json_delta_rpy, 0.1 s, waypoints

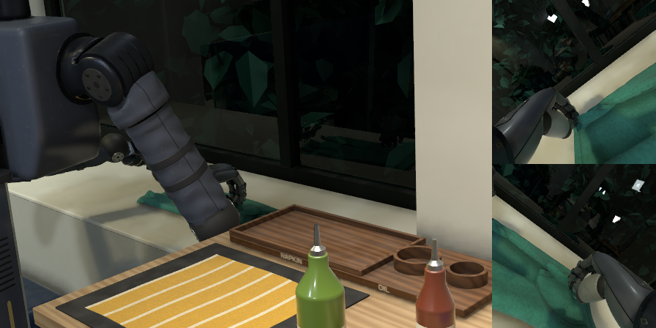R 533 -100 44, 43 -11 -90, 87 -22 45, 0, tips 17 47 120, 21 60 125, 4 54 124, -12 52 122, -28 53 109. L 642 142 36, 44 -11 -89, -87 22 -45, 0, tips 12 -47 121, 17 -59 126, 3 -55 126, -12 -49 121, -28 -51 109. Base. Camera -938 -1202 652, 78 56 -27, 56 -82 -7

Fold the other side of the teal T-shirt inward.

{"right": {"position": {"x": -2.8, "y": 0.5, "z": -8.0}, "rotation": {"roll": 0.1, "pitch": -0.5, "yaw": 0.0}, "thumb": {"thumb_x": 2.5, "thumb_y": 21.8, "thumb_z": -12.1}, "index": {"index_x": -1.4, "index_y": -20.0, "index_z": -8.3}, "middle": {"middle_x": 0.1, "middle_y": -6.4, "middle_z": -3.5}, "ring": {"ring_x": 0.0, "ring_y": -0.1, "ring_z": 0.0}, "little": {"little_x": 0.1, "little_y": 0.0, "little_z": 0.0}}, "left": {"position": {"x": 0.0, "y": 0.0, "z": -2.0}, "rotation": {"roll": -0.2, "pitch": -1.2, "yaw": 0.0}, "thumb": {"thumb_x": 6.9, "thumb_y": -22.4, "thumb_z": -12.7}, "index": {"index_x": 2.8, "index_y": 20.4, "index_z": -8.6}, "middle": {"middle_x": 1.5, "middle_y": 10.0, "middle_z": -5.0}, "ring": {"ring_x": 0.0, "ring_y": -0.9, "ring_z": 0.0}, "little": {"little_x": 0.1, "little_y": -0.4, "little_z": 0.0}}, "base": {"forward": 1.1, "left": 0.0, "turn_left": 0.0}}
